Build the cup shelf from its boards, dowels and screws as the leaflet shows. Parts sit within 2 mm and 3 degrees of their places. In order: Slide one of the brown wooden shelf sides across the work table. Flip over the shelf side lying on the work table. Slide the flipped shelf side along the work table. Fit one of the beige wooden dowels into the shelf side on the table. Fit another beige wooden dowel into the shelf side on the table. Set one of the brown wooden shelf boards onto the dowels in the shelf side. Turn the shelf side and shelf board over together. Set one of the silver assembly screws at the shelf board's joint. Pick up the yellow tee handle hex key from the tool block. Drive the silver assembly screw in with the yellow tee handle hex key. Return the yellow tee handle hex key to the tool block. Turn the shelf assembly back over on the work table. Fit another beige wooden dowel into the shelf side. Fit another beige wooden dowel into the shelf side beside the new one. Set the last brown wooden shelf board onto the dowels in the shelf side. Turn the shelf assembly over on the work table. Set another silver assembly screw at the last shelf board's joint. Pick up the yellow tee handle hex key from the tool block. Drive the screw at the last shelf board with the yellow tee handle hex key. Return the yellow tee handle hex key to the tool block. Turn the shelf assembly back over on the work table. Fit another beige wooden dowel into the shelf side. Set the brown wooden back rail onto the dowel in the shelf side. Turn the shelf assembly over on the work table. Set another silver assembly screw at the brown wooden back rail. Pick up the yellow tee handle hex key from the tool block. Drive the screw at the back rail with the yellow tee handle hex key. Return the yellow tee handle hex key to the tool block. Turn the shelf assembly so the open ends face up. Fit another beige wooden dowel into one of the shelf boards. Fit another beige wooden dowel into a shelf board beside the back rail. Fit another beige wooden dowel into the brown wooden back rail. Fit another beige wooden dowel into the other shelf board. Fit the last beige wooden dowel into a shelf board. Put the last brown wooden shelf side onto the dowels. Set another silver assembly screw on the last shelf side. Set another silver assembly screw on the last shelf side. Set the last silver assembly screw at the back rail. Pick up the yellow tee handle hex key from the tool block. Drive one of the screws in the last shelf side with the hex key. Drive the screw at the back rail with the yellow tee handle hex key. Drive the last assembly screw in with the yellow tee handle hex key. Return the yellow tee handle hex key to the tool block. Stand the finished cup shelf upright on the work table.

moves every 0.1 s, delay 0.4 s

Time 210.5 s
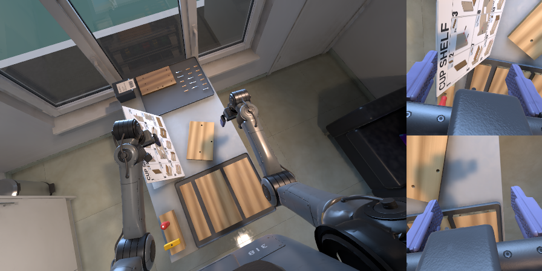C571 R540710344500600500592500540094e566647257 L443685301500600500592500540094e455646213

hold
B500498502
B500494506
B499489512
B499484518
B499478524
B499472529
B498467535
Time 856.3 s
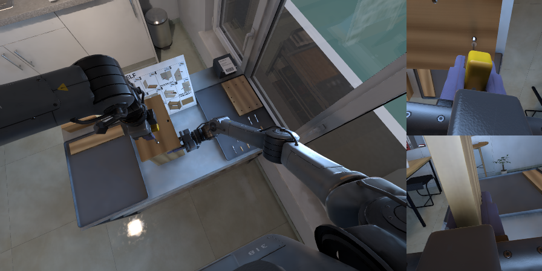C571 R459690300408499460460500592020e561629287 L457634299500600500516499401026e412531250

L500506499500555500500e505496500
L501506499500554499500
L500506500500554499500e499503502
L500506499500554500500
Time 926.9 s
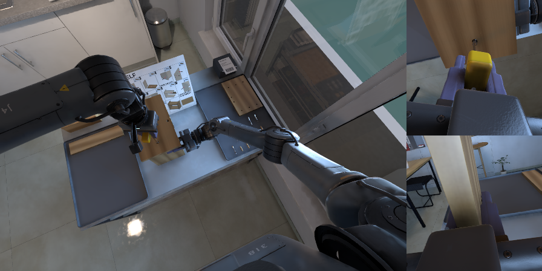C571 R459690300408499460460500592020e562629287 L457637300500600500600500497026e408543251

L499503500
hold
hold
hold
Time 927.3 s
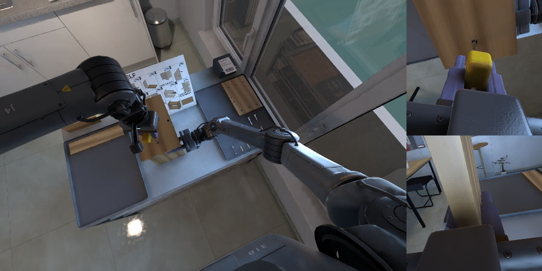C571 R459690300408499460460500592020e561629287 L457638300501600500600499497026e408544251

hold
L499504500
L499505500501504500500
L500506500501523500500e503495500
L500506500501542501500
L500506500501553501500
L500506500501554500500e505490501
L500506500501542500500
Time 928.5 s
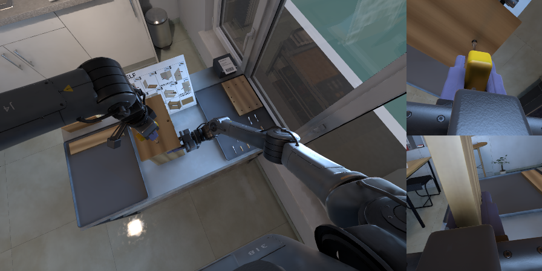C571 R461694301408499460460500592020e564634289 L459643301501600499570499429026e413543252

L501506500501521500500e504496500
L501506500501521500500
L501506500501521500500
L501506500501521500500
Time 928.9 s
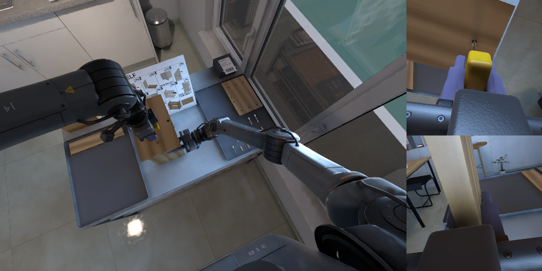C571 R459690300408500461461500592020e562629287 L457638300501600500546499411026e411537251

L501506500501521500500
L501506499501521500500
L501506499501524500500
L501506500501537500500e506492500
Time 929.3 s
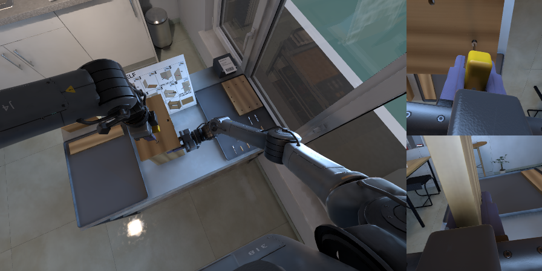C571 R461694301408500461461500592020e565634289 L459642301500600499521499402026e415539252

L501506500501550499500
L501506500501555499500
L501506500501556500500
L501506500501557500500e504496501
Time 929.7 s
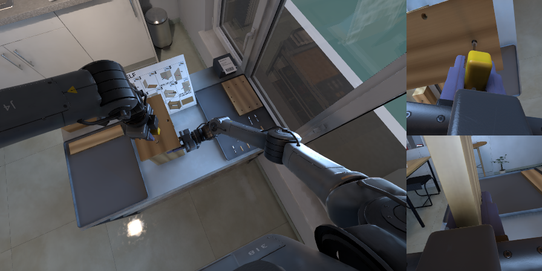C571 R461694301408500461461500592020e565634289 L459642301500600499489499401026e416537252

L501506499502557499500e499501501
L501506499501556499500e498502500
L501506500501556499500e497505501
L501506500501557499500
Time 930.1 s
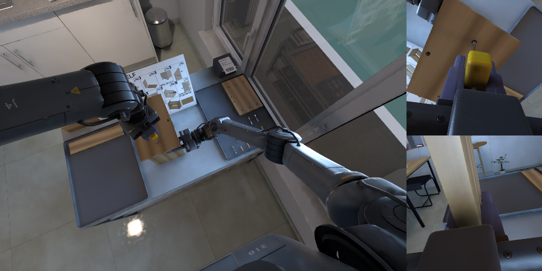C571 R461694301408500461461500592020e565634289 L459642301500600498422499438026e420532252

L500506500501557499500e498503500
L501506499501557500500e497505501
L501506499501557500500e497505501
L501506500501557499500
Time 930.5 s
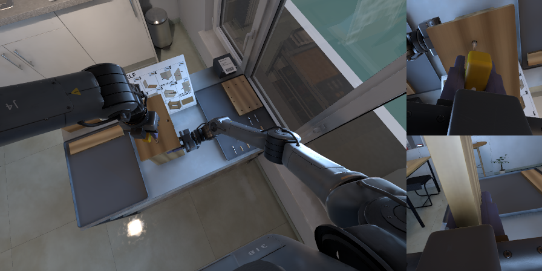C571 R461694301408500461461500592020e565634289 L459643301500600499401500514026e420532252

L500506500500556499500e500502500
L501506500501557500500e500502501
L501506500501557500500e499503501
L500506500501557500500
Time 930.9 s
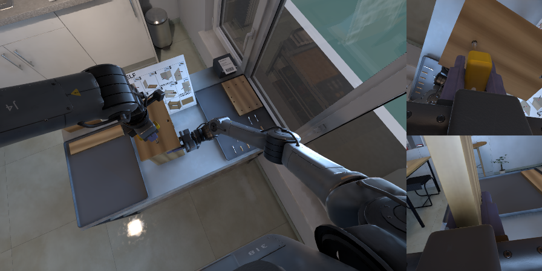C571 R461694301408500461461500592020e565634289 L459643301499600500443500582026e420533252

L500506500500553500500
L500505500501534500500
L500505499501514500500
hold
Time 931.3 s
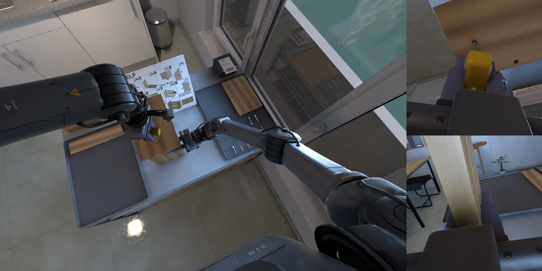C571 R461694301408500461461500592020e565634289 L459643301500600500520500598026e420532252

hold
hold
hold
hold
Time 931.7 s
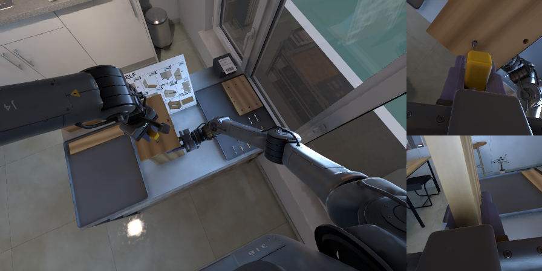C571 R461694301408500461461500592020e565634289 L459643301500600500555500584026e422529251

L500502500500501500500
L500500499500499500500
L501497499
L501494500500497500500
L500496500500478500500
L500499500500457500500
L500500500500449500500
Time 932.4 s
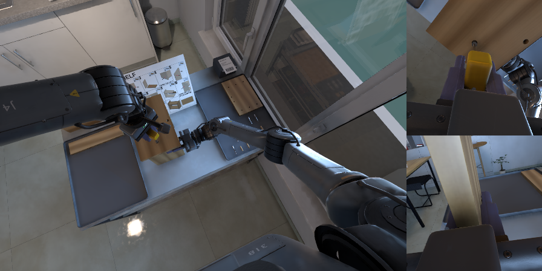C571 R461694301408500461461500592020e565634289 L459643301500600501554499584026e421529251

L500500500500448500500
L500500500500447500500
L501500500500447500500e494511502
L501500500500448500500
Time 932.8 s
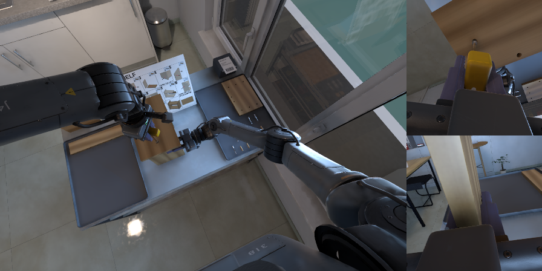C571 R461694301408500460460500592020e565634289 L459641301500600500513500599026e419531251

L500500500500448500500
L500501500500447500500
L500500500500447500500e495511501
L499500501500447500500
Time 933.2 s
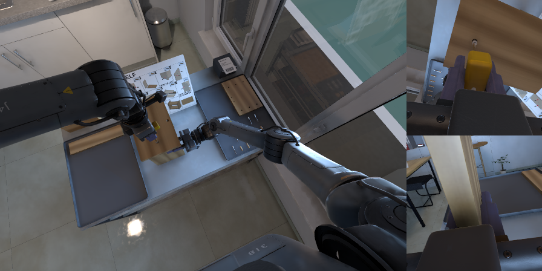C571 R461694301408500460460500592020e564634289 L459641301500600500437500577026e415537251

L499500501500447500500
L500500500500447500500e496510500
L500500500500448500500e501500500
L500500500499448500500e501499501
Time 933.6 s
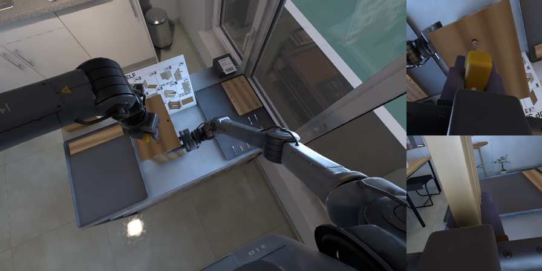C571 R461694301408499460460500592020e564634289 L459642301500600500400500507026e412543251

L500500501500447500500e499503501
L500500501500447500500e500499500
L500501499500447500500
L500500500500447500500e501498500
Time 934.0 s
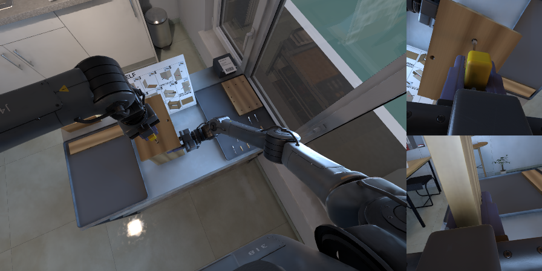C571 R461694301408499460460500592020e564634289 L459641301500600500426500432026e411546252

L499500500499448500500e501498500
L499499501500448500500e501498499
L499500500500447500500e500499499
L499499500500447500500
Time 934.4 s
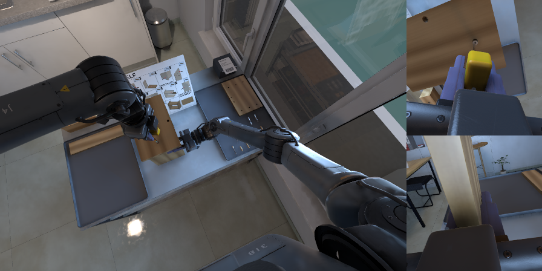C571 R459690300408499461461500592020e562629287 L457638300500600500499500400026e408543251

L500499500500447500500e499499500
L500501499500447500500e501498500
L499499500500451500500
L499500500500470499500
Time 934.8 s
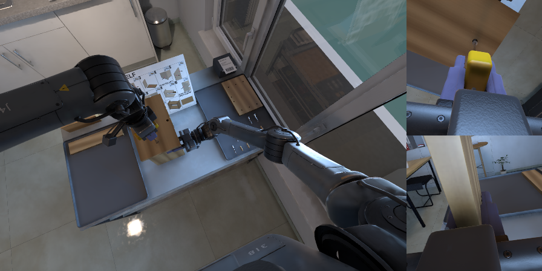C571 R461693301408499460460500592020e565634289 L459641301500600500572500431026e411546252

L499500500500490500500
L500500500
L500499500500500500500
hold
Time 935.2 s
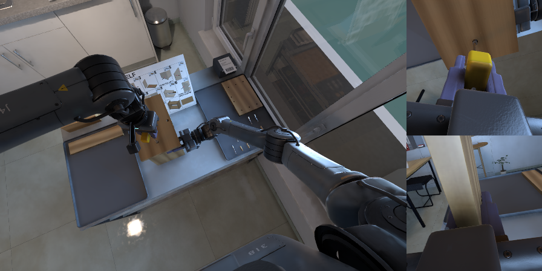C571 R461694301408499460460500592020e565634289 L459641301500600500600500498026e410547252

hold
hold
hold
hold
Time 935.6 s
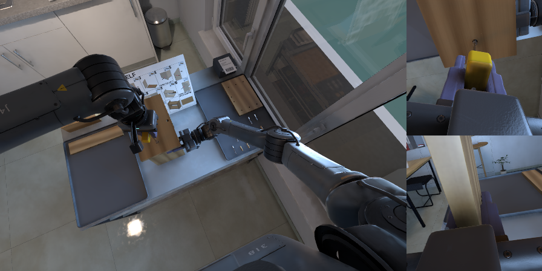C571 R461694301408499460460500592020e565634289 L459641301500600500600500502026e410548252

hold
hold
hold
hold
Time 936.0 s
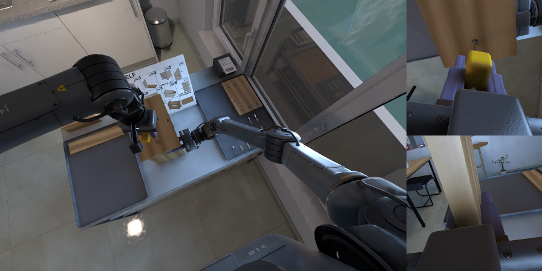C571 R461694301408499460460500592020e565634289 L459641301501600500600499501026e410548251

hold
hold
hold
hold
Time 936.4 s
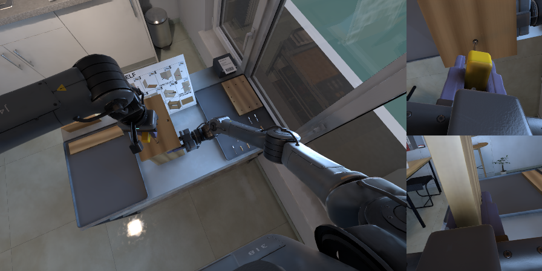C571 R461694301408499460460500592020e564634289 L459641301500600500600500501026e410548251

hold
hold
hold
hold
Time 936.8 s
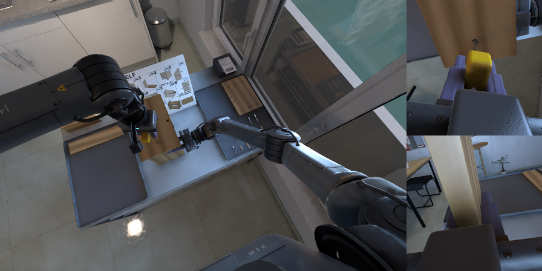C571 R461694301408499460460500592020e564634289 L459641301500600500600500501026e410548251

hold
hold
hold
hold
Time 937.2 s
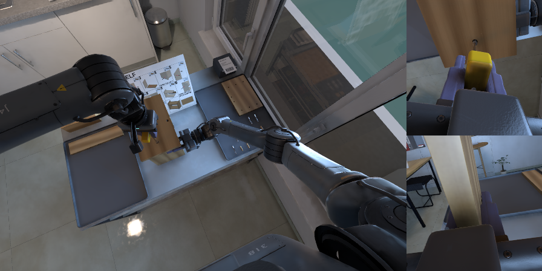C571 R461694301408499460460500592020e565634289 L459641301500600500600500501026e410548251

hold
hold
hold
hold
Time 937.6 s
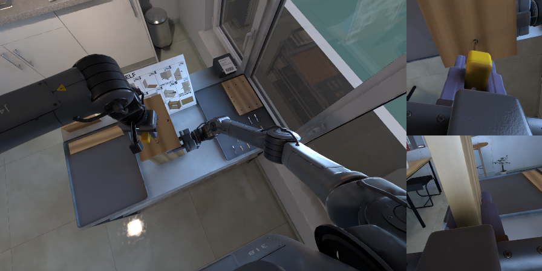C571 R461694301408499460460500592020e564634289 L459641301500600500600500501026e410548251

hold
hold
hold
hold
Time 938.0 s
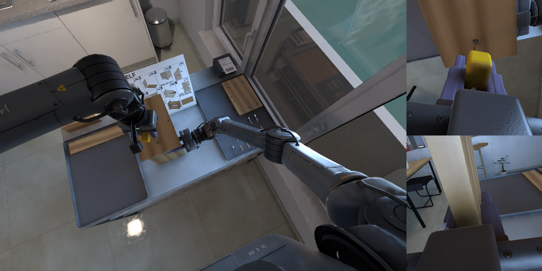C571 R461694301408499460460500592020e564634289 L459641301500600500600500501026e410548251

hold
hold
L501500500500499500500
L502501500500498500500
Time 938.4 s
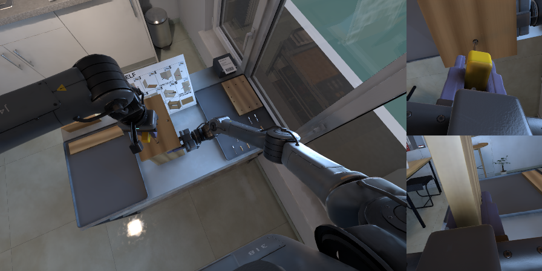C571 R461694301408499460460500592020e564634289 L459641301500600500600500501026e410548251

L501502500
L500502500
L500502500
L500502501
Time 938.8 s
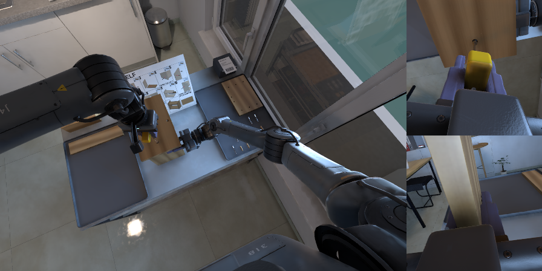C571 R461694301408499460460500592020e564634289 L459641301501600500600499502026e410548252

L500503501
L500503501
hold
hold
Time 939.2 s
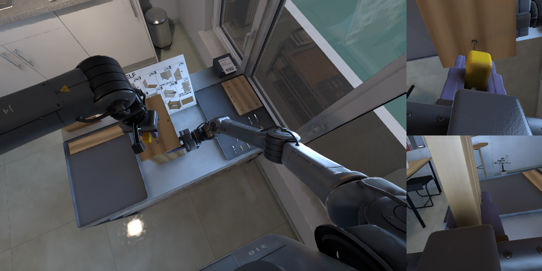C571 R461694301408499460460500592020e564634289 L459642301500600500600500503026e410549252

hold
L500504500
L500505500501503500500
L500506500501521500500e502496500
L500506500501540499500
L501506500501549499500
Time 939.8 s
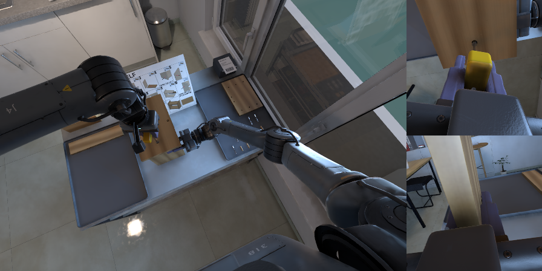C571 R461694301408499460460500592020e564634289 L459643301500600500600500503026e410549252

L501506500501550500500e506490502
L501506500501539500500
L501506500501527500500
L501506500501522500500
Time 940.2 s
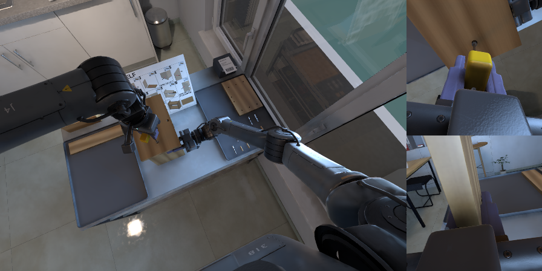C571 R461694301408499460460500592020e565634289 L459643301501600500594499466026e411547252

L501506500501521500500
L501506500501520499500
L501506500501520499500
L501506500501520499500
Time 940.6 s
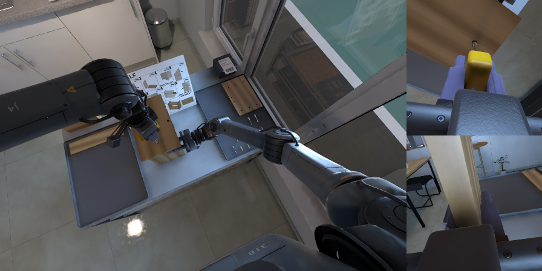C571 R459690300408499461461500592020e562629287 L457639300500600499567499425026e411539252

L501506500502520500500
L501506500502520500500e503496500
L501506500501520499500
L501506500501521499500
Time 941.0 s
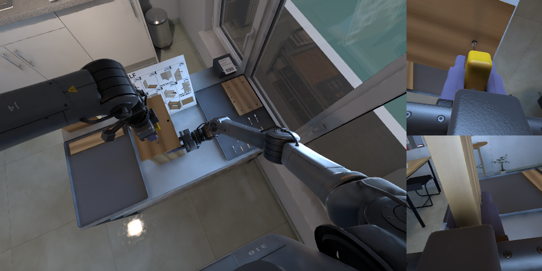C571 R459690300408499461461500592020e562629287 L457639300500600499546499411026e411538252

L501506500501523500500
L501506500501534500500
L501506500501547499500e506491500
L501506500502553499500
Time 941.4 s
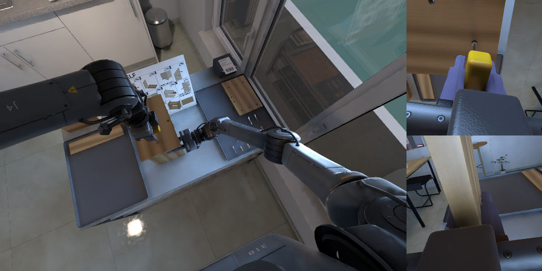C571 R461694301408500460460500592020e565634289 L459643301500600499523499403026e415540252

L502506500502553499500
L502506500501553499500
L502506500501554499500e504497501
L502507499502554499500
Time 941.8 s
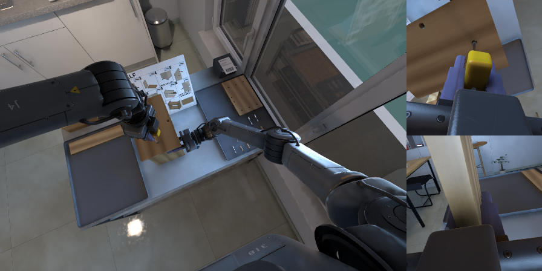C571 R461694301408500461461500592020e565634289 L459643301500600498470498405026e417537252

L501507499502554499500e498503500
L501506500501554499500
L501506500501554499500e497505501
L501506500501554499500
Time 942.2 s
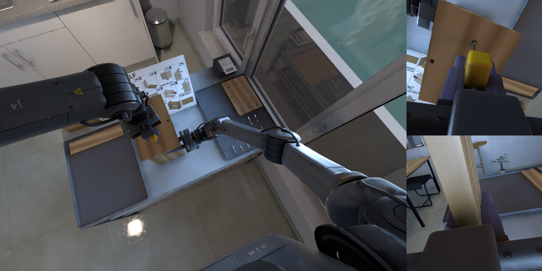C571 R461694301408500461461500592020e565634289 L459644301499600499413499452026e420533252

L501506500501554499500e497505500
L501506500501553499500
L501506500501553499500e498504501
L502506500501554499500e498504501
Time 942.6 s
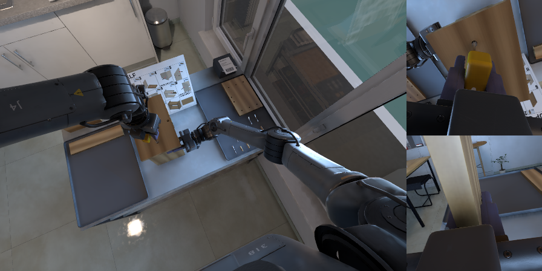C571 R461694301408500461461500592020e565634289 L459644301499600499403499526026e420533252

L502506500501554499500e498504501
L502506500500554499500
L502505500500554499500e499502501
L502506500501554499500
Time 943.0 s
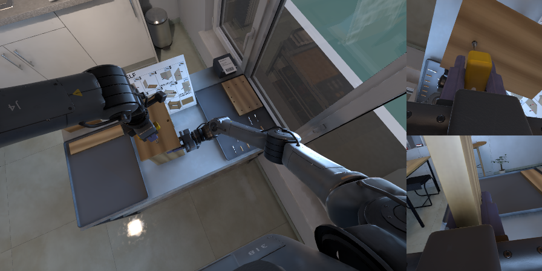C571 R461694301408500461461500592020e565634289 L459644301499600500448500585026e420533252

L502506500501550498500
L502506500500533499500
hold
hold
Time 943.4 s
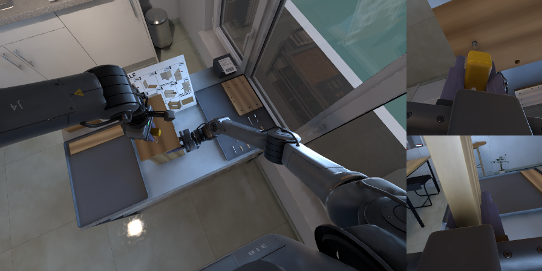C571 R461694301408500461461500592020e565634289 L459644301499600500522500598026e420533252

hold
L502505499501504499500
hold
L502504499501502499500
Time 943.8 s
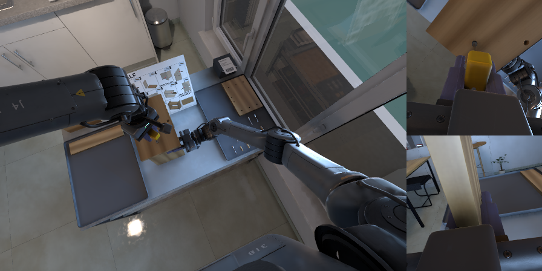C571 R459690300408500462462500592020e563629287 L457639300499600499554501584026e420526251

L502501499500500499500
L501498499500500499500
L501495500500500499500
L501494500500486499500
L501496500500464499500
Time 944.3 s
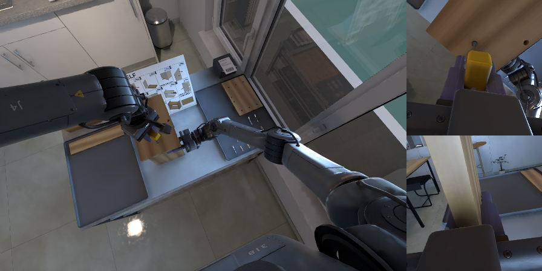C571 R461694301408500461461500592020e565634288 L459644301499600500554500584026e422530252

L499499500500451500500
L500501500500448500500
L500501500500448500500
L500500501500447500500
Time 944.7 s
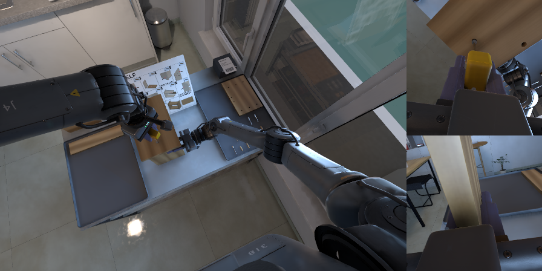C571 R461694301408500460460500592020e564634289 L459642301500600500538500592026e421530251

L500500501500447500500
L500500500500448500500e496511501
L501500500500448500500
L500500500500447500500
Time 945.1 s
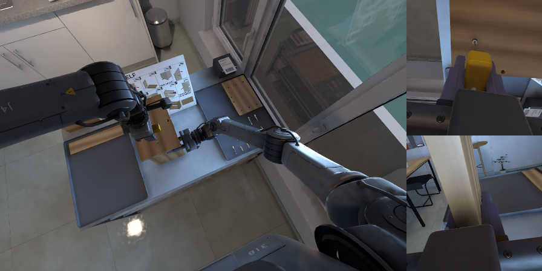C571 R461694301408500460460500592020e564634289 L459642301500600500460500592026e416536251

L499500500500447500500
L500500500499448500500e496510501
L500500500500447500500
L500500500500447500500e500501500
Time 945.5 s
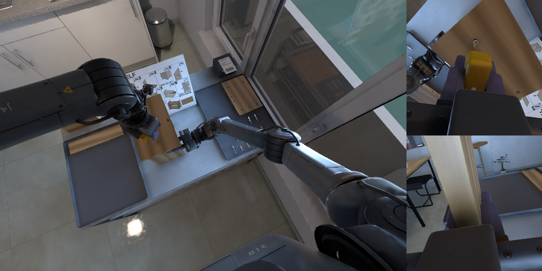C571 R461694301408500460460500592020e565634289 L460642301500600500406500534026e413541252

L500501499500448500500
L500500500500448500500e501499501
L500500500499447500500e502497501
L500500500500447500500
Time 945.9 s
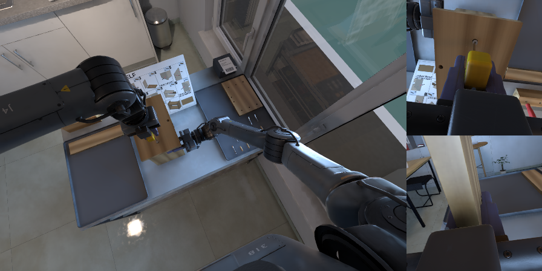C571 R461694301408500460460500592020e564634289 L460642301500600500411500455026e411547252

L500500500500447500500e500500500
L499499500500447500500e501497500
L499499501500447500500e501498500
L499500500500447500500e500499500
